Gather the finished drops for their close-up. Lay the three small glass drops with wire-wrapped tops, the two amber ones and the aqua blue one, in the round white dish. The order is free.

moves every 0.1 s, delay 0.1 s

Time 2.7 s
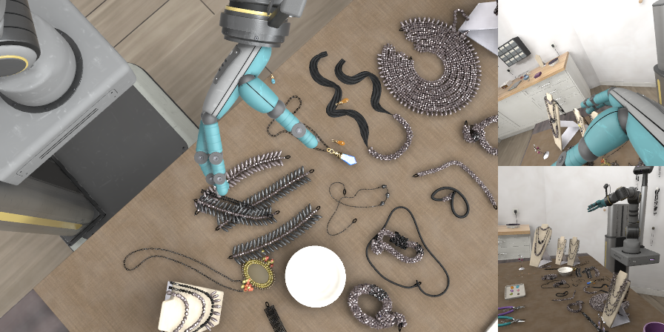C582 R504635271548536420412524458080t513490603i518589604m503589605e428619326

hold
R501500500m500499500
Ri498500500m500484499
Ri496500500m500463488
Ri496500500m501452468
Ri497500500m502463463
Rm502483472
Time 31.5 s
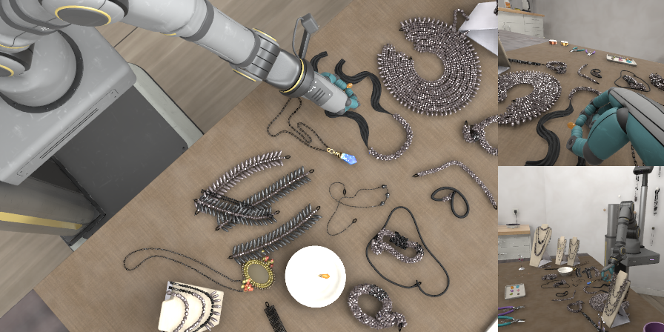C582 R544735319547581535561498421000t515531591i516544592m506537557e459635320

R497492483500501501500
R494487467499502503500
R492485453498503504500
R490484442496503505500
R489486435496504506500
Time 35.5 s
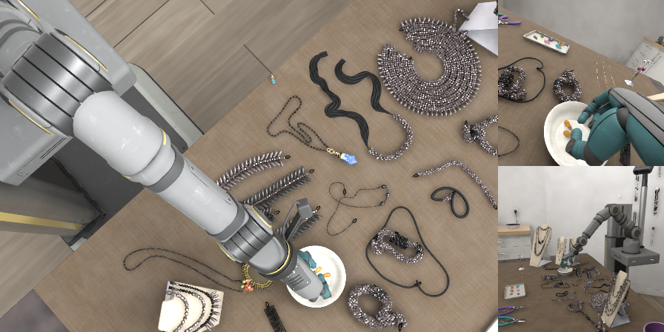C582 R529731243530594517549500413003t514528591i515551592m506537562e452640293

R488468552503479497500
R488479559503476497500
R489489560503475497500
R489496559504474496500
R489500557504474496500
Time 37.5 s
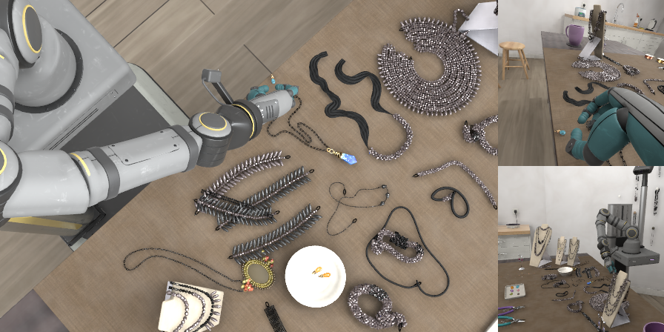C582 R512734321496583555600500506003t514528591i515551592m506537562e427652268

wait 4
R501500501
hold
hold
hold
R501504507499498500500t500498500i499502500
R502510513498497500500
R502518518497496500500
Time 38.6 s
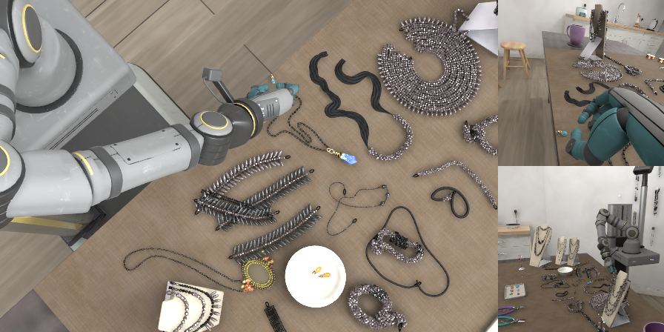C582 R512735322496583555600500507004t514527591i515552592m506537562e427652268

R502523518497495500500
R501522513
R501518508i500500499
R501511504
hold
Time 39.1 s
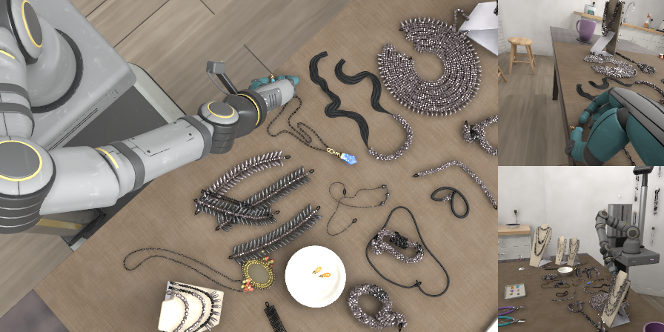C582 R512742327493585553599501512006t514526591i515553592m506537562e434655269

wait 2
R500501501t500502500i500498500
Rt500505500i501495500
hold
R501501501i501495500
Ri500495500
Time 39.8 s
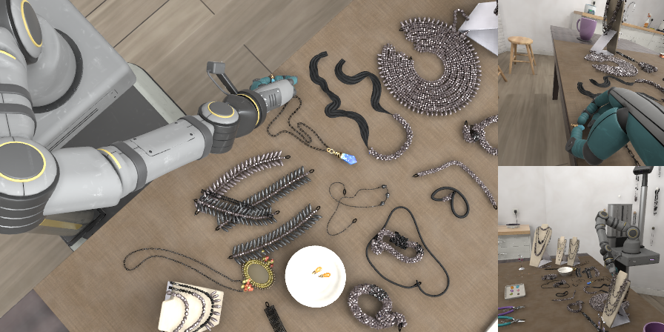C582 R512743327493585552599501512000t515530590i516549591m506537562e435656269

Rt499502500i500495500
Rt499503500i500496500
Rt499501500i500501500
Rt500501499i501499499
Rt500502498i501497498m500500498
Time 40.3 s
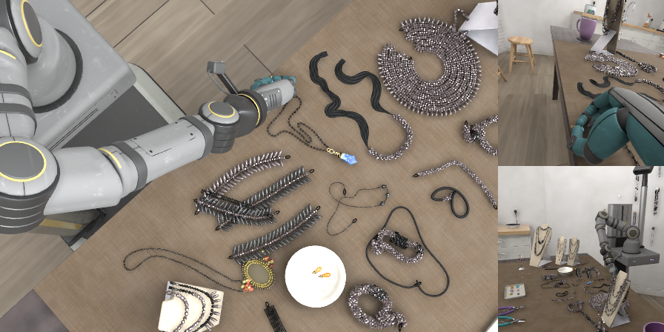C582 R512743327493585552599501512000t515531591i516545592m506537562e435656269

Rm500500497
Rt500503499
Rt500502499i500498499m500500497
Rt500501500m500500497
hold
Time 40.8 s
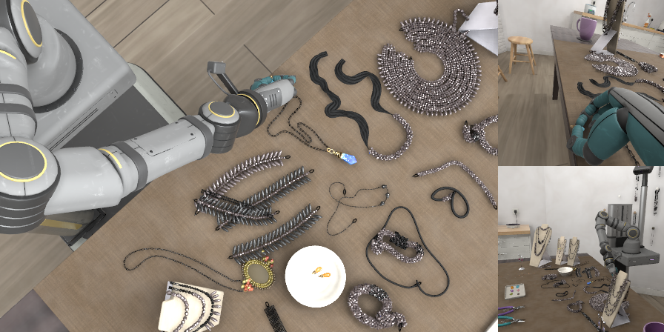C582 R512743327493585552599501512000t515531590i516544591m506537558e435656269

Rm500500499
R500500501
R500497501
R500493501
R500489500
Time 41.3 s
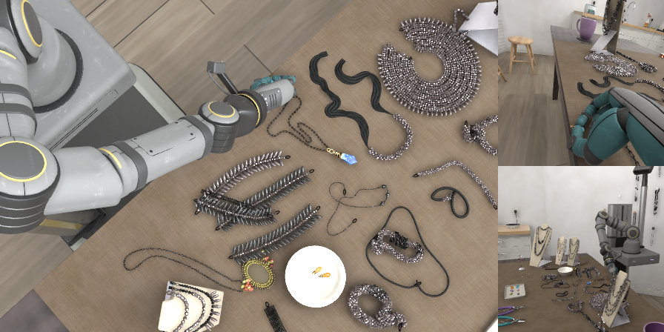C582 R512743327493585552599501512000t515531590i516544591m506537556e435656269

R501485500
R501482498
R501481498
R501485498
hold
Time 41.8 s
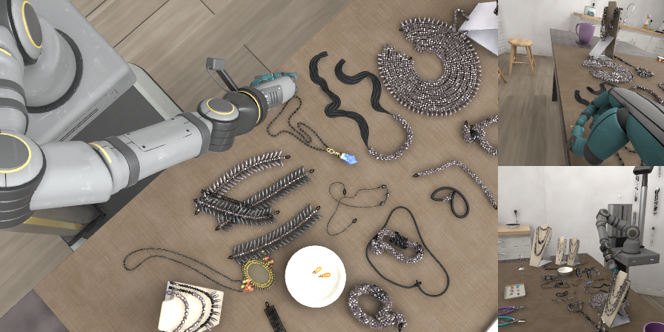C582 R512737326493585552599501512000t515531590i516544591m506537556e433652270

hold
hold
hold
R501496493500502500500
R503492483499505500500
R506487466497511500500
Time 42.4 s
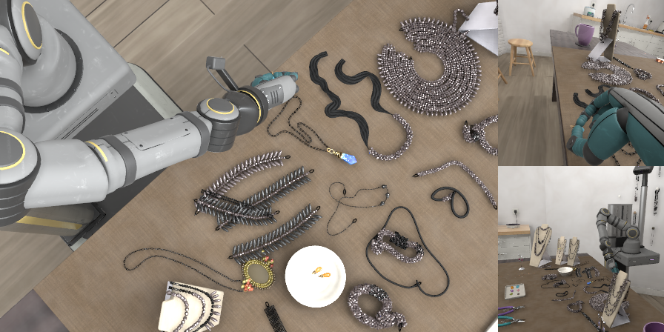C582 R513735326493585553599501512000t515531590i516544591m506537556e432651270

R509485451495516500500
R510485442494520500500
R511487438494523500500
R512489438493524500500
R512490440493525501500
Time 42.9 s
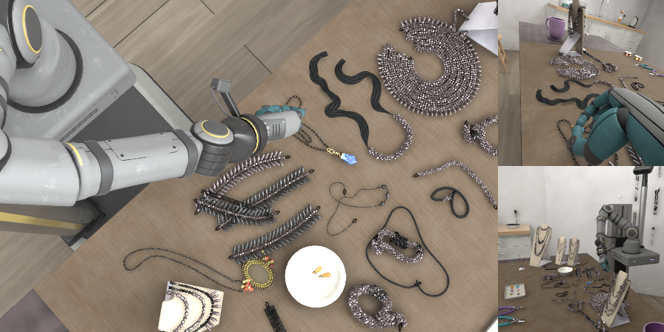C582 R516730307504588548600501491000t515531590i516544591m506537556e426644273

R512491440493525502500
R512491440493525502500
R512492440493525503500t500502499
R511493439493525503500t500503499
R512493437493525503500i500498499
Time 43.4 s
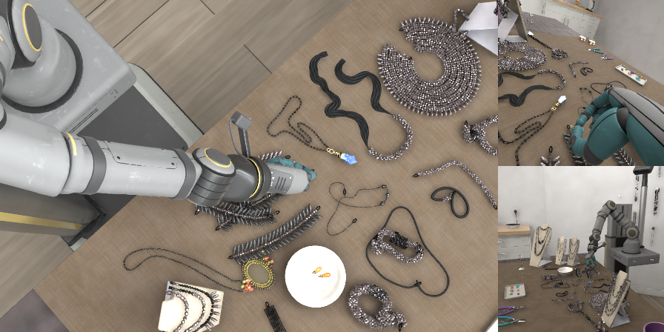C582 R521727280517592536589501455000t515531590i516544591m506537556e429635283

R512493435493525504500i500497499m500500499
R514496432494525504500t500503499
R515501430494524504500m500501498
R514512433495519503500t501504498i501496498
R512524440496514503500
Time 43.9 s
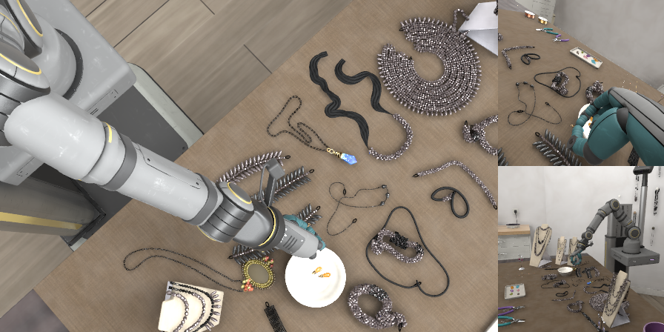C582 R526726253521595523570501428000t515532590i516544592m506537555e443635290

R508533458497508502500
R504537476
R502532490
R500524497i500497498
R500515499t500502499i500498499m500499501
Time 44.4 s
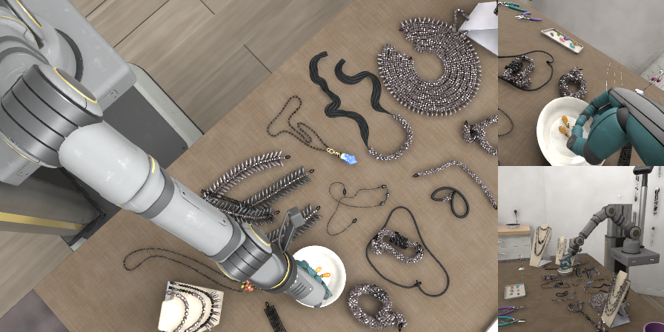C582 R529738239521596518563501422000t516532590i516544592m506538554e450645284

hold
Rm500499502
hold
hold
hold
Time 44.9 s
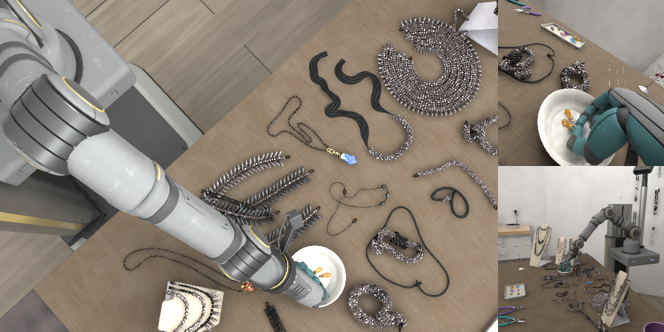C582 R529741239521596518563500422000t516532590i516544592m506537556e450646284

hold
hold
hold
hold
hold
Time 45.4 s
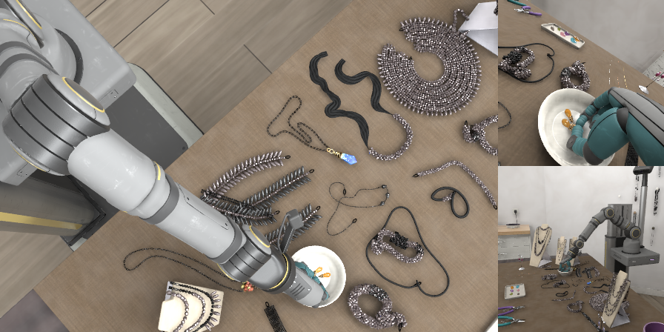C582 R529741239521596518563500422000t516532590i516544592m506537556e450646284

hold
hold
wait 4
Rt500501500i500499500
Rt500499500i500501500
Rt500498500i500502500
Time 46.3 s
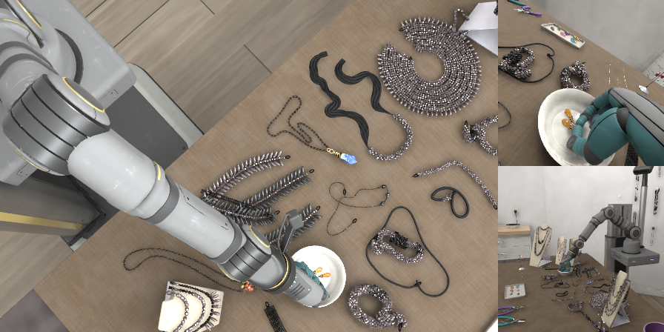C582 R529741239521596518563500422000t516531590i516544592m506537556e450646284

Rt500497500i500503500
Rt500496500i499505500m500500501
Rt499498500i499505500m500500503
Rt499500500m500500504
Rm500500502
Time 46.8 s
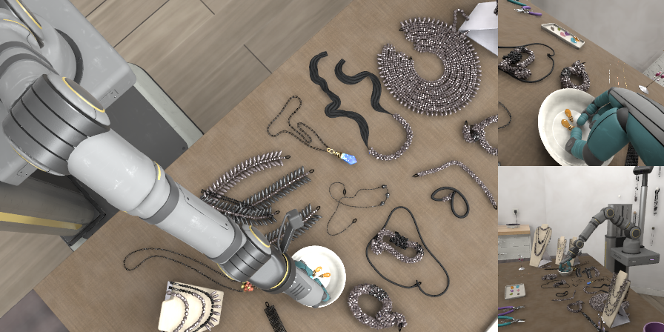C582 R529741239521596518563500422002t515528590i515549592m506537557e450646284

Rm499500502
R501498501m499500502
R501492501
R501484501m500500502
R500474501
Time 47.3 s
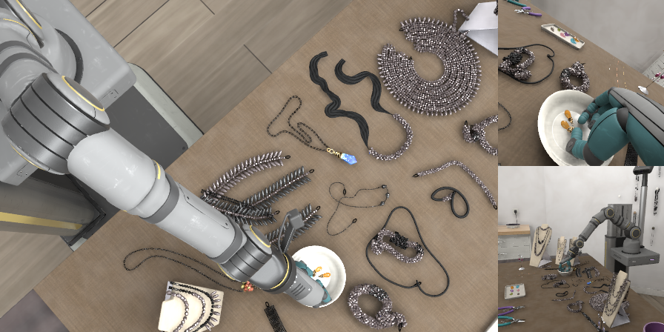C582 R529740239521596518563500422002t515529590i515551592m505536561e450646284

R499467502
R498467503
R497472503
R498482503
hold
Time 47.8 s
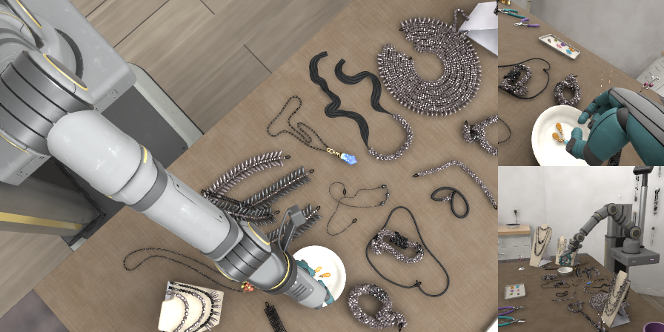C582 R528728239521596517563500422002t515529590i515551592m505536562e447640288

hold
hold
hold
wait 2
Re506499507
hold
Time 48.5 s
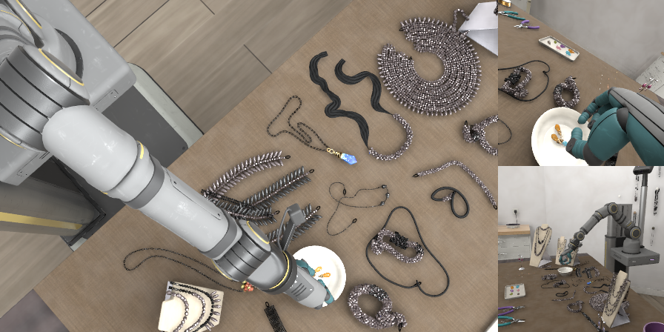C582 R528727240521596518563500422002t515529590i515551592m505536562e447639289

Re511498512
Re511499513
R500499500e513499515
Rt500498500i500501500e512500515
R498493502501501498500t499492501i499507499
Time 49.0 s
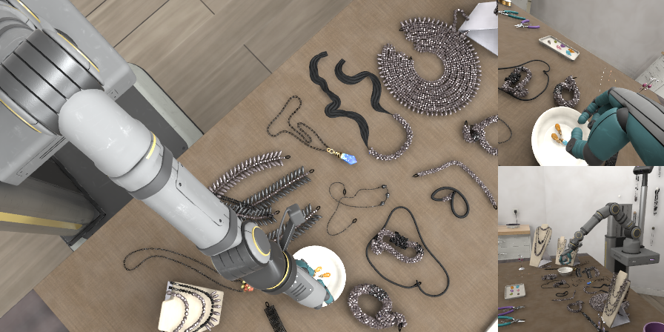C582 R528727240521596518563501422002t515529590i515551592m505536562e450638293

R494486505503501496500t499488501i499512500
R486476510507501491500t499484500i498516499
R479469515511500487500t499485504i498518505
R472466520513500484500t499483509i499518511
R469465523515499482500t500485512i500513512e448477498
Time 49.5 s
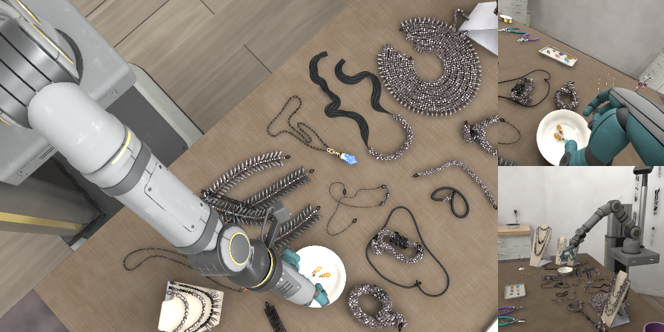C582 R524720243531592525562501421030t513511593i513570595m505536562e445634294

R466467527515499481500t500490508
R465469529515499481500
R467475527513500483500
R472481522510500487500
R481489515507500491500
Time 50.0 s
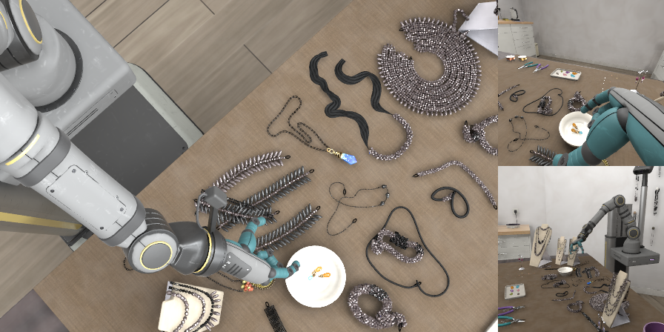C582 R510707254552574542562500422047t513499603i513580605m505536562e425624298

hold
hold
hold
R500499501
hold
hold
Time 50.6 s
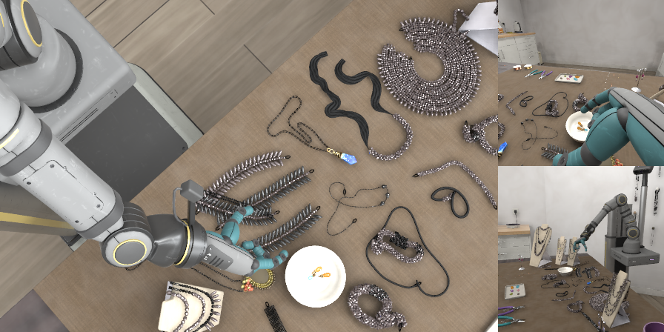C582 R508705256555570544562500422047t513499603i513580605m505536562e424623299

hold
hold
hold
hold
hold
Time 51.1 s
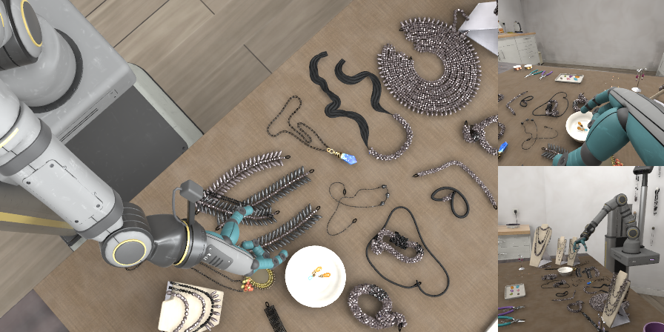C582 R507705256555570544562500422047t513499603i513580605m505536562e424623299

hold
hold
hold
hold
hold
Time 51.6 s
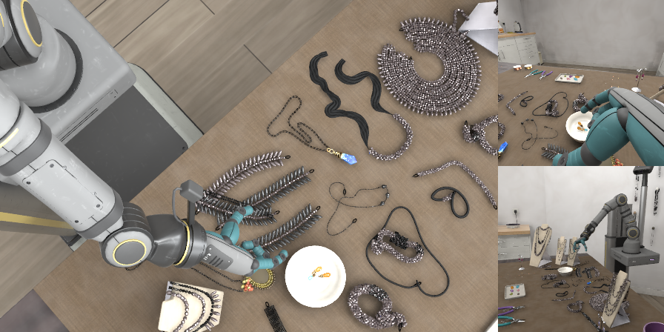C582 R507705256555570544562500422047t513499603i513580605m505536562e424623299

done
